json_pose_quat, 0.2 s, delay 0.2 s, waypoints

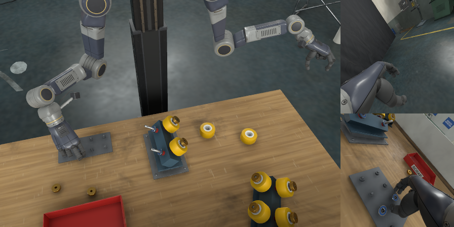R 398 -384 25, 0 0 -100, 91 42 0, 35, tips 15 22 125, 24 72 126, 7 72 125, -10 40 66, -21 39 60. L 266 698 81, 19 16 -97, -49 -84 -23, 62, tips 15 -8 124, 24 -85 125, 6 -85 125, -10 -40 67, -21 -39 59. Base. Camera 1009 -188 870, -63 16 -76, 26 97 0
{"right": {"position": [0.398, -0.384, 0.025], "rotation": [0.000, -0.539, -0.842, 0.001], "gripper": 0.035, "thumb": [0.015, 0.022, 0.125], "index": [0.024, 0.072, 0.126], "middle": [0.007, 0.072, 0.125], "ring": [-0.010, 0.040, 0.066], "little": [-0.021, 0.039, 0.060]}, "left": {"position": [0.266, 0.698, 0.081], "rotation": [0.103, -0.956, 0.265, -0.068], "gripper": 0.062, "thumb": [0.015, -0.008, 0.124], "index": [0.024, -0.085, 0.125], "middle": [0.006, -0.085, 0.125], "ring": [-0.010, -0.040, 0.067], "little": [-0.021, -0.039, 0.059]}, "base": [0.000, 0.000, 0.000]}

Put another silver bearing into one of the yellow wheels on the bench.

{"right": {"position": [0.397, -0.384, 0.025], "gripper": 0.025, "thumb": [0.015, 0.027, 0.125], "index": [0.023, 0.067, 0.126], "middle": [0.007, 0.068, 0.125], "ring": [-0.010, 0.040, 0.065]}, "left": {"position": [0.266, 0.698, 0.080], "gripper": 0.061, "thumb": [0.015, -0.009, 0.124], "index": [0.024, -0.084, 0.125], "ring": [-0.010, -0.040, 0.066]}}
